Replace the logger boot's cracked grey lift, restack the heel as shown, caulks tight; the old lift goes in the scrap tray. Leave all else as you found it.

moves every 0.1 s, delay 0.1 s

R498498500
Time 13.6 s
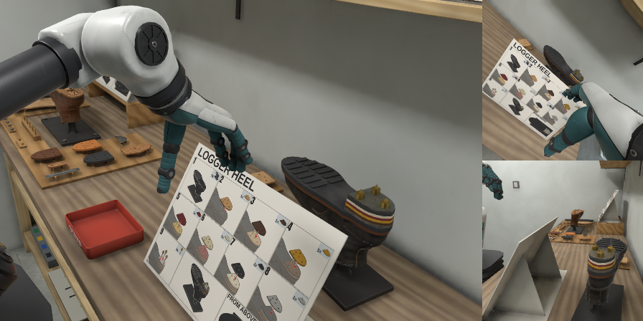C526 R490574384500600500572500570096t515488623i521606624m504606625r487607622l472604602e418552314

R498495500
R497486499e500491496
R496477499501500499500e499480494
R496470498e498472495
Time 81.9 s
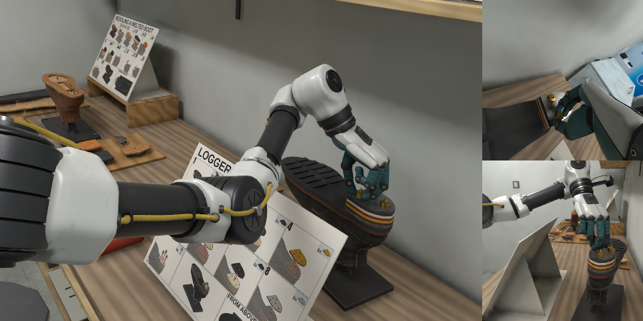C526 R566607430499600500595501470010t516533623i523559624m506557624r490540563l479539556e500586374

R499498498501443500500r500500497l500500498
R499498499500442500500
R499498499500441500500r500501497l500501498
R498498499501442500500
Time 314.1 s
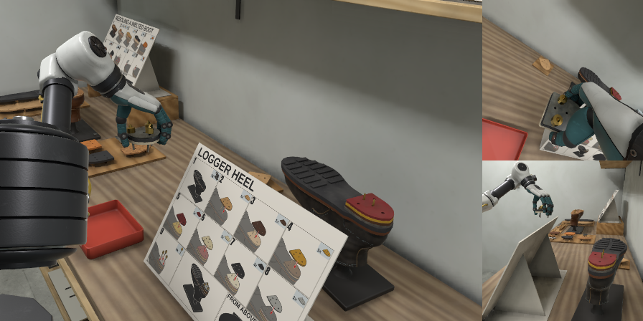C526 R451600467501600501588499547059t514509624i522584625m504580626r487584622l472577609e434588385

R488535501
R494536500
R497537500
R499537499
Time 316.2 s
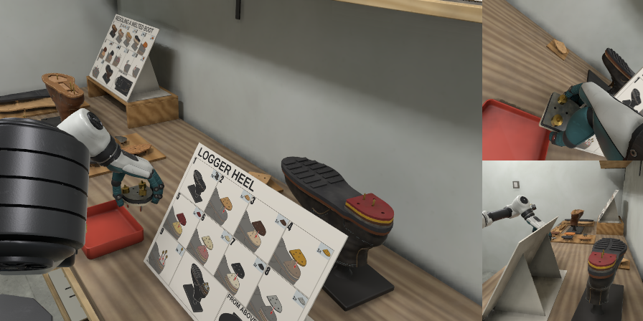C526 R446638468500600500588500547058t514509624i522584625m504580626r487584622l472577609e434599377

R497511494
R496515493
R496518493
R498518493
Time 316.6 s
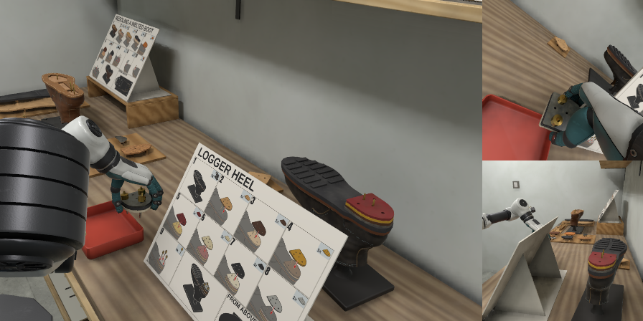C526 R446642467500600500588500547058t514509624i522584625m504580626r487584622l472577609e434600375

R498517495
R499515497
R499514499
R499512499
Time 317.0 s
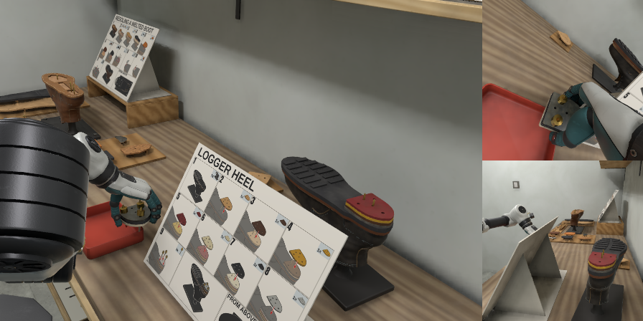C526 R445650465500600500588500547058t514509624i522584625m504580626r487584622l472577609e434602373

R499509499
R499505499
hold
hold
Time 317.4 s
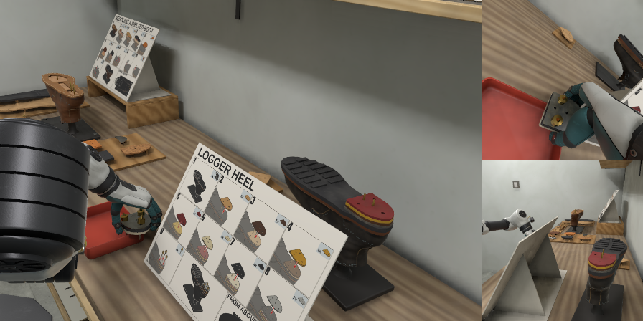C526 R445655465500600500588500547058t514509624i522584625m504580626r487584622l472577609e435602373

hold
hold
hold
R500498499
R500499499
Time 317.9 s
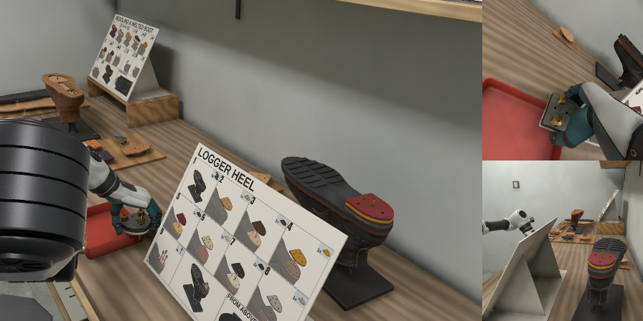C526 R445655465500600500588500547058t514509624i522584625m504580626r487584622l472577609e435602373

R500501499
R499502499
R499502499
R499501499
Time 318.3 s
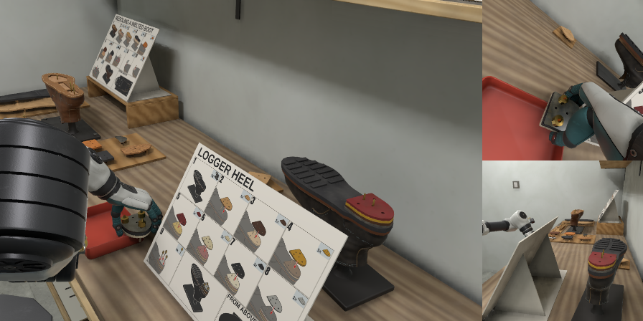C526 R445657465500600500588500547058t514509624i522584625m504580626r487584622l472577609e435602373

R500501499
R500501499
hold
R499499499
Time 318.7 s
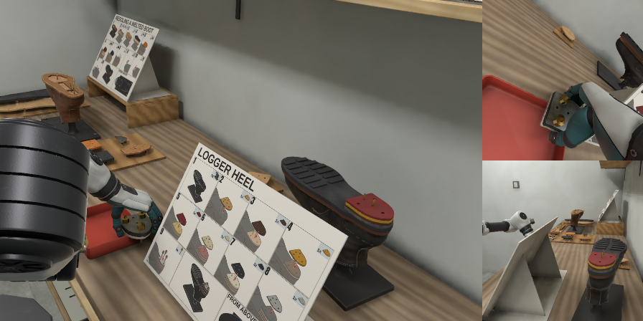C526 R445658465500600500588500547057t514509624i521583625m504580626r487584622l472577609e435602374

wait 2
R499499499t501502500i500499500m500499500
Rt500499500i500500501m500501500
Rt500497500i500502500m500503500r500502500l500502500
Rt500495500i500504500m500505500r500505500l500505500
Rt500490500i500510500m500513500r500511500l500513500
Rt500485500i500513501m500519500r500516500l500522495
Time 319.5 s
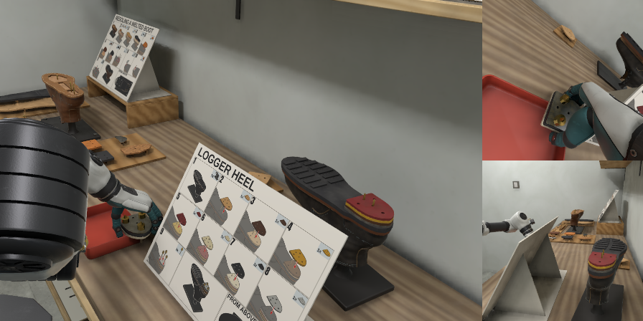C526 R445658465500600500588500547062t514507624i522585625m504582626r487586622l472580609e435602374

Ri500511500
Ri499507499l500509496
Rt501499500
hold
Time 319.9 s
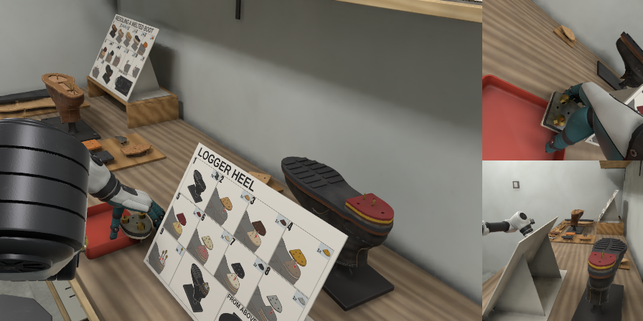C526 R445658465500600500588500547093t514492624i521599626m504601626r487601622l472601604e435602374

hold
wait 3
R499494499
R500488499
R499478499
